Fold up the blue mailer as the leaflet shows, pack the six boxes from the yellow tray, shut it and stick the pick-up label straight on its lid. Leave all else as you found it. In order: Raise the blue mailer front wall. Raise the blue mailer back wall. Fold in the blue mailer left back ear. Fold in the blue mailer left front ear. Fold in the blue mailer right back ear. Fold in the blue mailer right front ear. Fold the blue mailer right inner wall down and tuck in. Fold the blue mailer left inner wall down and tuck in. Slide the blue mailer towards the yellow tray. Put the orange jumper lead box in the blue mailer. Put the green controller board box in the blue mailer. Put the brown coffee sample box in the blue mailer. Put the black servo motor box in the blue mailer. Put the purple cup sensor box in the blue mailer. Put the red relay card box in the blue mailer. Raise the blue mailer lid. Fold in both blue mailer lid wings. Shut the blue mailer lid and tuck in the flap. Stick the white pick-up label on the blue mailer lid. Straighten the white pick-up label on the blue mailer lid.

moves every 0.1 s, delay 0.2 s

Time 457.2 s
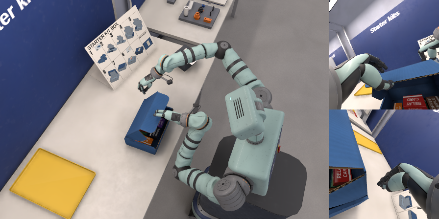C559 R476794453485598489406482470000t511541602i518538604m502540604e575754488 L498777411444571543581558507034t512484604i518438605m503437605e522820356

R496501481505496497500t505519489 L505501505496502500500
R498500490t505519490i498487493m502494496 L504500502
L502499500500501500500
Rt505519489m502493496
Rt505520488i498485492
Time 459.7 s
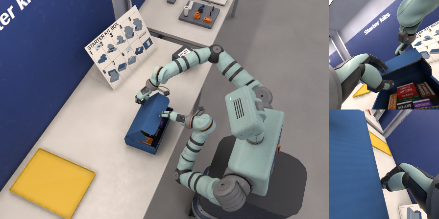C559 R475798439492600498408492461000t510541602i516539604m503542605e564753480 L504788413445573540580560499034t512484604i518438605m503436605e524825353

R504503492t505522488i497483490m502489495 L505513498501500502500
R504503493t504516492i497487493m502491496 L504510497e496503490
R504502494t504510495i498491495m502493497 L503506498m500498501
Rt503505498i499496498m502495498 L502503499m500497501
Rt502500500i499499499m500496498 Lm500497501
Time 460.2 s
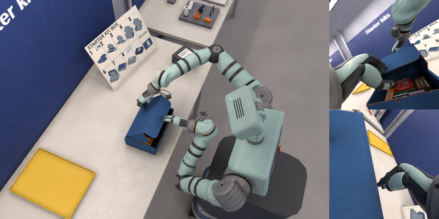C559 R477801435492600498408491461000t511544602i518536603m504541606e565753481 L507795412443571541578563500032t512484604i518438605m504440605e524829346

Ri499499500
Rt502500500 Lm500498500
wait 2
Lm499498500
R500499498
hold
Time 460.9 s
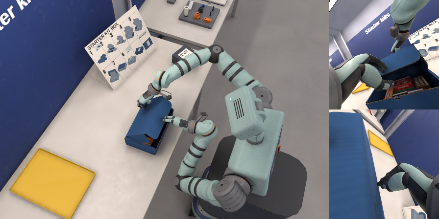C559 R477801435492600498408492461000t511542602i517537604m503541606e565753481 L507796412443571541578562500034t512484604i518438605m504438605e524829346

Lm500499501
R501498499
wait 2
Rt502497501i500502501m500499499
Rt502498501 Lm501500500
Rt502499501i500501500
Rt502501500i500499499m501498498
Rm501498499
Rt502499501i500501500
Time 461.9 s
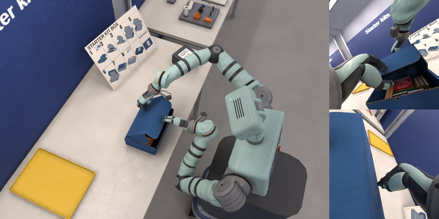C559 R477801434492600498408492461000t511542602i518538604m503542605e564753480 L507796412443571541578562500034t512484604i518438605m504437605e524829346

Rt502501500i499499500 Lm499500500
Rt502500500
Rt502498501i500501500m500498499 Lm499501500
Rt502502499i499497499m500497498
Rt503508496i499494497m500495497 Lm500501500
Rt503510496i499493497
Ri499492496m501494497
Rt504513494i499491496
Rt503507497i499494497m501495498
hold
Rt503502499i500497498m501497498
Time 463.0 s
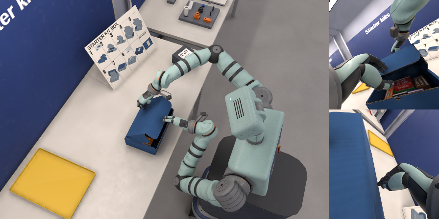C559 R477801434492600498408492461000t510543602i517539604m503542605e564753480 L507796412443571541578562500034t512484604i518438605m503437605e524829346

Rt503500500i500499500m501498499
Rt503509496i499493497m501495497
Rt505518490i498487493m501491495
Rt504514493i498490495m501493496
Rt505520489i497484491m502489495
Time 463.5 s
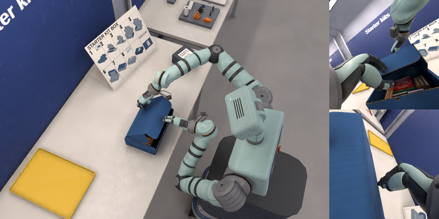C559 R477801434492600498408492461000t511543602i518538604m503542605e564753480 L507796412443571541578562500034t512484604i518438605m503437605e524829346

Rt504514492i498488493m502492496
Rt503509496i498491496m502493497
Rt503503499i499495498m502495498 Lm501501500
Rt503498501i500499500m502497499
hold
hold
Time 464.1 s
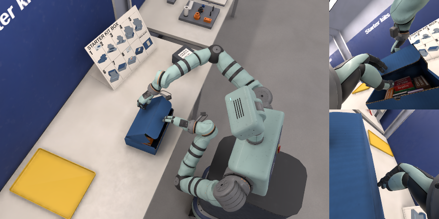C559 R477801434492600498408492461000t511545601i517536603m503541606e564753480 L507796412443571541578562500034t512484604i518438605m503437605e524829346

hold
Lm499500500
hold
hold
hold
hold
Lm500499500
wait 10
Lm500498500
hold
Lm500498501
Lm500499501
hold
hold
hold
hold
hold
hold
hold
hold
hold
Lm500500501
hold
hold
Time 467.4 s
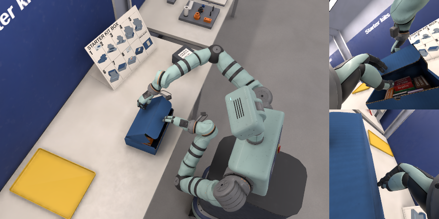C559 R477801435492600498408492461000t511545601i518536603m503541606e564753480 L507796412443571541578562500034t512484604i518438605m503437605e524829346

Lm500500499
hold
hold
hold
hold
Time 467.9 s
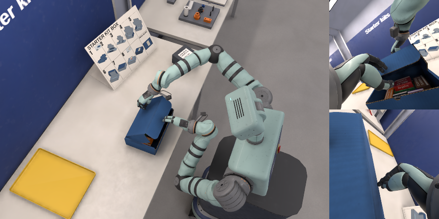C559 R477801435492600498408492461000t511545601i518536603m503541606e564753480 L507796412443571541578562500034t512484604i518438605m503437605e524829346

hold
hold
hold
Lm500500501
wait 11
Lm500500499
hold
hold
hold
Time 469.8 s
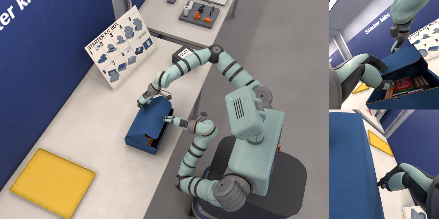C559 R477801435492600498408492461000t511545601i518536603m503541606e564753480 L507796412443571541578562500034t512484604i518438605m503437605e524829346

hold
hold
Lm500501501
hold
hold
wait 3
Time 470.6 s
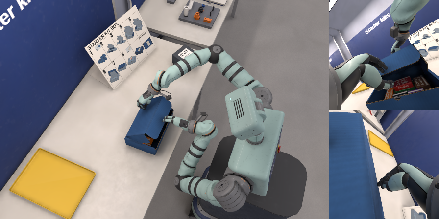C559 R477801435492600498408492461000t511544601i518536603m503541606e564753480 L507796412443571541578562500034t512484604i518438605m503437605e524829346

hold
R502500498 L500503499501500501500
R503501497e499499499 L500507499502500502500
R503502497 L500508499502500502500
R503502497 L500508499m501499500
R503503496 L500508499501500501500m501498500
R503503496 L500508499502500502500
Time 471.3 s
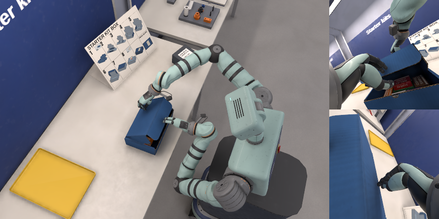C559 R478802434492600498408492461000t511544601i518536603m503541606e565752480 L507799412441569543576564502033t512484604i518438605m503439605e522830343

R503502497 L499507500502500502500m500497500
R503502497t501494503i500503501m500500499 L498506500501500502500m500496501e491496491
R503502497i500504501 L497506500501500502500m499496501
R502502498 L497506500501500502500
R502503498 L497507500501501501500m499496501
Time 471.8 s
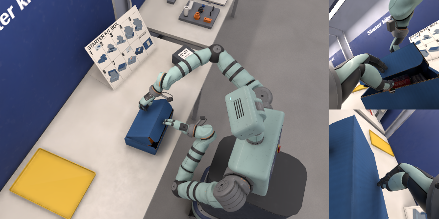C559 R479803433492600498408492461000t511544602i518537604m503542606e565752481 L506803413439565544574567503033t512484604i518438605m504439604e520830339

R502503498t502494502 L497506500502501501500i499499500
L497505500502500502500m500497501
R501503498t502495502 L497505500
R501503498t502497501i500501500m501499499 L497505500501500501500m500498501
R502503498t502498501 L497504500501500502500
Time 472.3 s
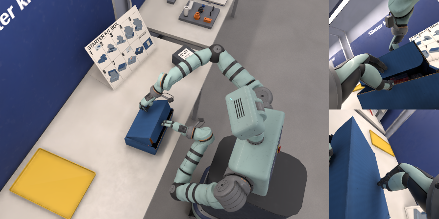C559 R479804433492600498408491461000t511543602i518538604m503542605e565753481 L505807413437562546572570505034t512484604i517438605m503437605e518829335

Ri499500500 L498502500501500501500m500498501
Rt502501500i499498499m501498499
Rt502502500m501497499
Rt503506498i499495498m501496498 Li501498501m500498501
Rt503505498
Rt502503499i500497499m500497498
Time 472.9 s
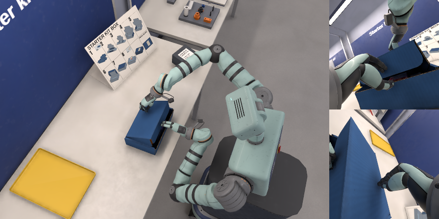C559 R480804433492600498408491461000t511543602i517538604m503542605e565753481 L504809413436560547570571506034t512484604i517438605m503437605e517829333

hold
Rt503505498i500495498m500496498 Lm500499500
R501502499t502499500i499499499m501498499 Li500497500
Rt502498501i499500500
Rt502500500i499499499
Rt503508497i499494497m500495498
Rt503512494i499490495m500493496
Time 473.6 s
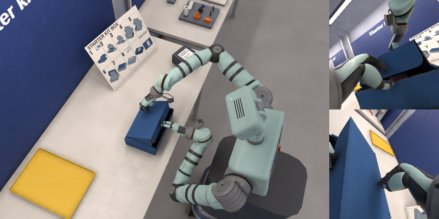C559 R480804433492600497408491461000t511543602i517538604m503542605e565753481 L504809413436560547571571506034t512484604i518438605m504437606e517829333

Rt504517490i498486493m501491495
Rt504512494i499490495m502493496 Lm500499500
Ri499490495
Rt504512494i499489495 Li500496500
Rt504515491i498487493m500492495
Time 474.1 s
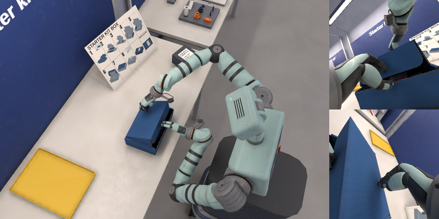C559 R480804433492600497408491461000t512545601i518538604m504542605e565753481 L504809413436560547571571506034t512484604i518438605m504437605e517829333

Rt501501499i499497498m499497498 Lm500499500
Rt502506497i499493497m500495497
Rt504516491i498486492m501492495
Rt505519489i498484491m502491494
R502502498t504514493i498488494m502493496 L500500499
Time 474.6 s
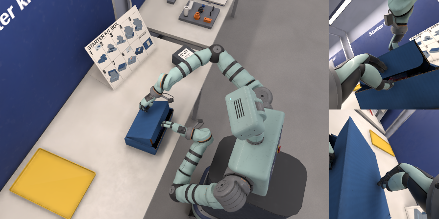C559 R479804433492600498408491461000t511545601i518538604m503541605e565753481 L504809413436560547571571506034t512484604i518438605m504437605e517829333

R503503499t505513493i498488494 L501503499500500501500i501495500m499500500
R504504499 L502505498i500495500
R504504498t502500500i499497498m501497498 L502505498501500501500i500495501
R504504498t502501500i499496498 L502505498
R503504498t502502499m500496498 L502505498m501500500
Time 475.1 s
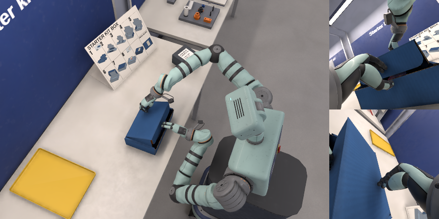C559 R480805433492600497408491461000t512547600i518537604m504541605e565753481 L505811413435560547570571506034t512484604i518437605m503437605e517829332

R503505499t504516490i498486492m501490495 L502505499501500501500
R503505499 L502505500
R503504499t504515491i498487493m501492495 L504502498e499499499
Rt504510495i499490495m502495497 L509497496
L509491496498500498500i501497500
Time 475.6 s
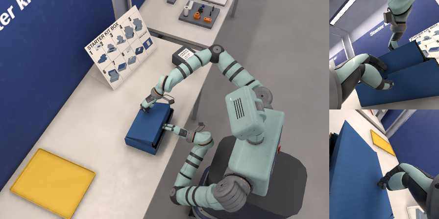C559 R480807432492600498408491461000t511548599i517537603m502539604e566754482 L506815412434558548569572507034t512484604i518437605m504437605e518830330

Ri499490495 L506486497495502495500
Rt504509495i499490495 L503488499495502495500i500502500
Ri499490495 L501493499497501498500i499503500
Rt504508496i499491495m501495497
Rt503507497i499492496
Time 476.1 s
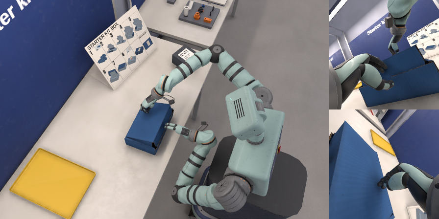C559 R481807432492600497408491461000t511548600i517537604m503540604e566754482 L509811411439564546573568501035t512484604i518435606m504437605e520831333

Rt503508496
R502502500t504510495i499490495m501494497
Rt505509495i500491496m501495497
hold
Rt504505498i500494497m502496498
